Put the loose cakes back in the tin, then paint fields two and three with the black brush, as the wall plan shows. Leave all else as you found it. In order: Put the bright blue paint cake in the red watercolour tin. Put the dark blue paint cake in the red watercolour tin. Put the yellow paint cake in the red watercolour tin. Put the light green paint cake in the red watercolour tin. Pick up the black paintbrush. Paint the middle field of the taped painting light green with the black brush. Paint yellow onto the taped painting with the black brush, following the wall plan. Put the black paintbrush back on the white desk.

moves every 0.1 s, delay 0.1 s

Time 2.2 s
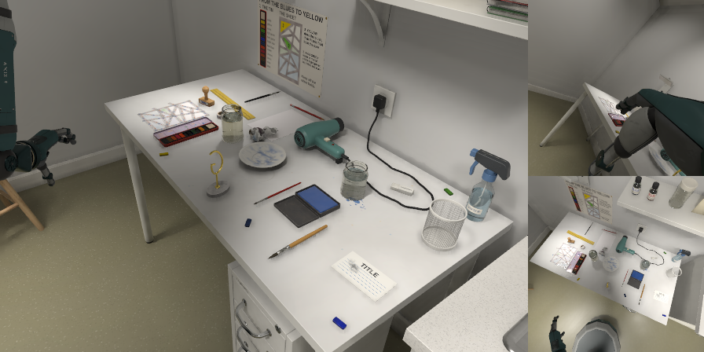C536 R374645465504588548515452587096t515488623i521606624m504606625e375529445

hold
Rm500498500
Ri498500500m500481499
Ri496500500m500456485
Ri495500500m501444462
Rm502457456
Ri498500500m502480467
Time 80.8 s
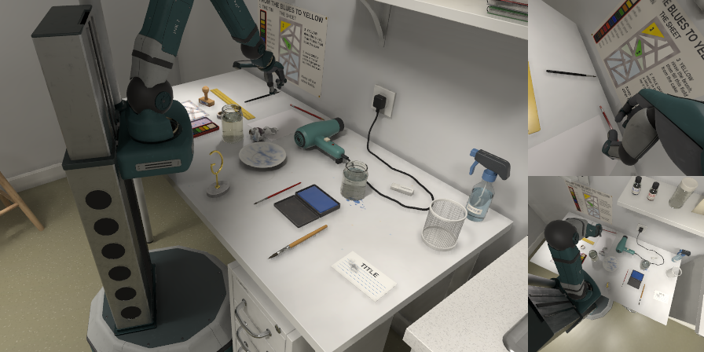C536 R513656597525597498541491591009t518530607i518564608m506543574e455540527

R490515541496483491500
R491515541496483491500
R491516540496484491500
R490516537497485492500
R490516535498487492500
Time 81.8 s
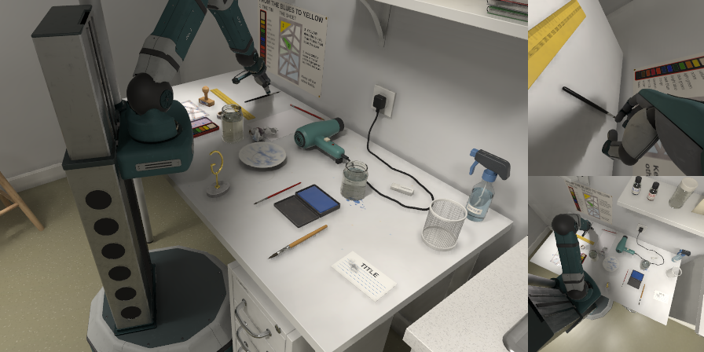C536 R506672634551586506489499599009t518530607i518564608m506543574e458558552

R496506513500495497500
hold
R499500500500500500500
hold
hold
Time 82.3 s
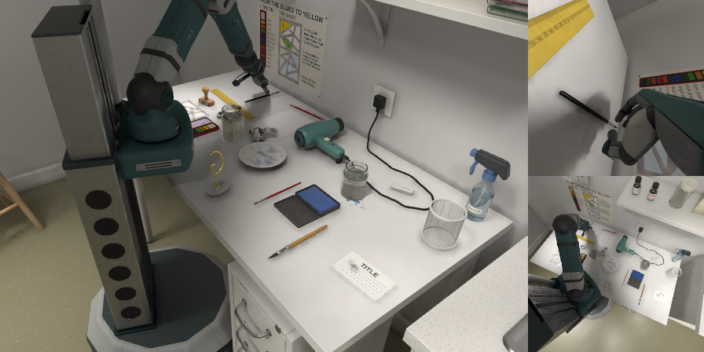C536 R505674637553584508485500599009t518530607i518564608m506543574e458560554

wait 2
R496505502502499499500t500496500i500504500
R492512504504498498500
R492515504504498498500
R494515503503499499500
R497512501
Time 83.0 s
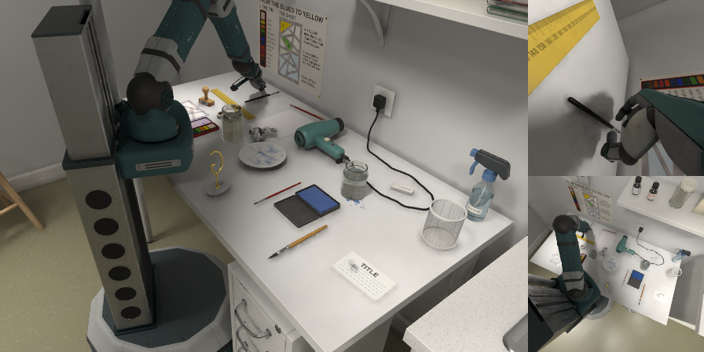C536 R502678639555583513483496599014t518526607i518568608m506543574e458564557

R499509500
R500504500
hold
hold
Rt500505500i500495500
hold
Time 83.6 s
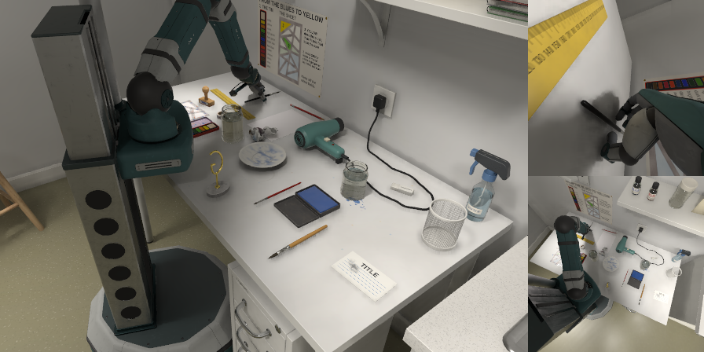C536 R502681639555582513483495598014t517527606i518567608m506543574e459565558

Ri500495500
Ri501495500
Ri501495500
Rt500497500i500495500
Rt500496500i500495500
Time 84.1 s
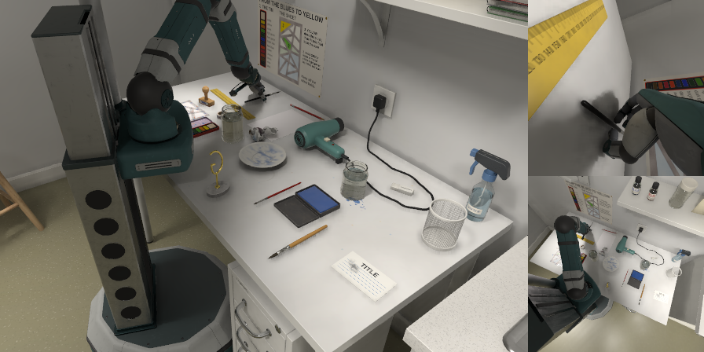C536 R502681639555582513483495598006t517531606i518559608m506543574e459565558

Ri500495500
Ri501495500
Ri501495499
Rt500501500i500499499
Rt500504499i500498498m500500498
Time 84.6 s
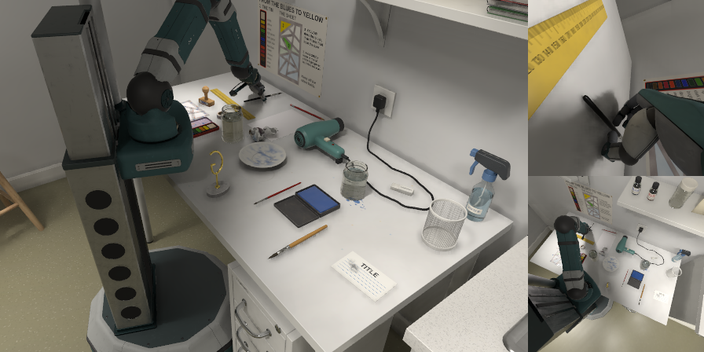C536 R502681639555582513483495598006t517528606i519553608m506543574e459565558

Rt500505499i500498499m500500497
Rt501503499m500500497
Rt501502500m500500497
Rm500500497
Rt500501500i500499500m500500497
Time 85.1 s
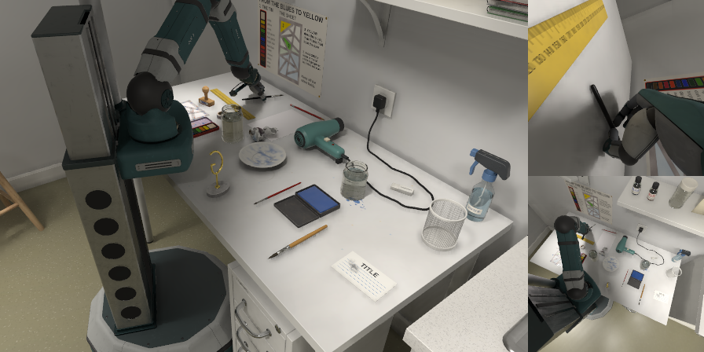C536 R502681639555582513483495598001t518532606i519552607m507543571e459565558

R500500500500502503500i500498500
R500501500500505506500
R501501500500508510500t500501500
R501501499499510512500i500498499
R501501499500512513500t500502500i501497499
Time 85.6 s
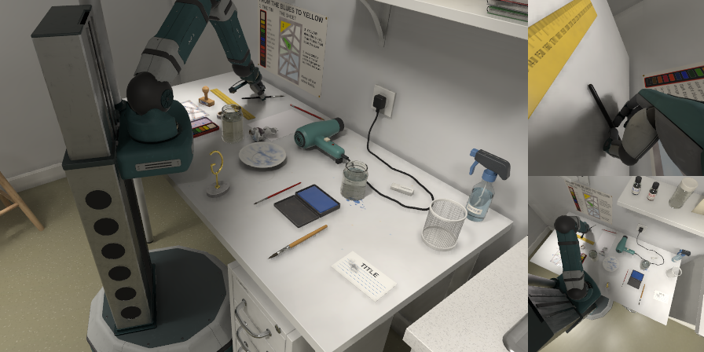C536 R502682639545589508494494600000t518533606i519552608m507543568e459565558

R501501499500513513500t500502499i501497498m500501499
R501501499501513513500i501496498m500501498
R501501500502513512500
R501501500502513512500m500500498
R501501500502513512500m500500498
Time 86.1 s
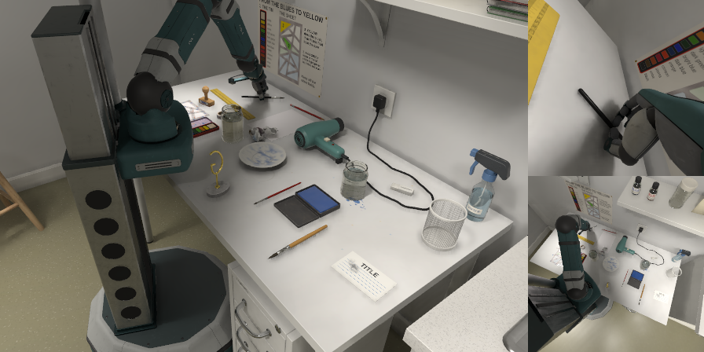C536 R501682638524597501519494598000t517533606i520552608m507544566e460565557

R501501500503514511500
R500501499504514511500
R500501499504514511500
R500501499504513510500
R501501500504510507500
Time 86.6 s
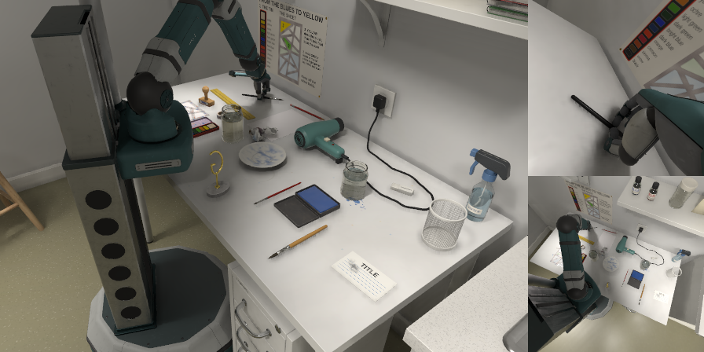C536 R500682638505600504544494590000t517533606i520552608m507544565e461565557

R500501499503507505500i500497498m500500501
R500501499502504503500t500500499
Rt500499500m500500502
hold
R500500500m500500502
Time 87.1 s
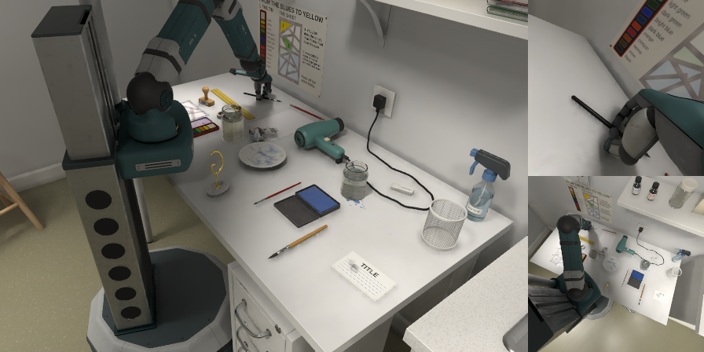C536 R500682638501600507550494586000t518532606i519551607m507544566e461565557

Rt500501500i500498499m500500501
Ri500499500m500500499
Rt500499500i500501500m500500499
Rt500496500i500503500
Rt499494500i499506500
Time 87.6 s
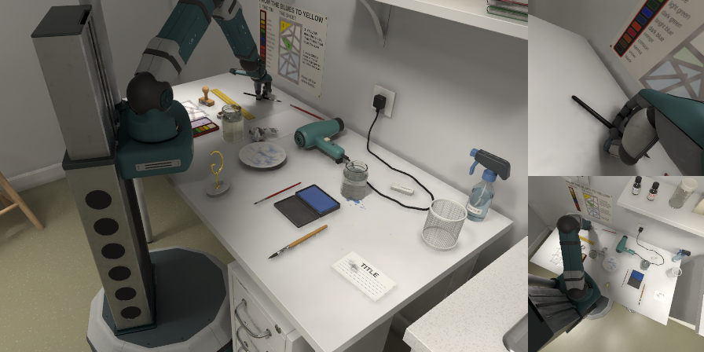C536 R500682638501600507550494586002t518531606i519552607m507544566e461565557

Rt499494501i498511500m500499503
Ri499509500m500498504
Rt500498501m500499504
Rm499500505
hold
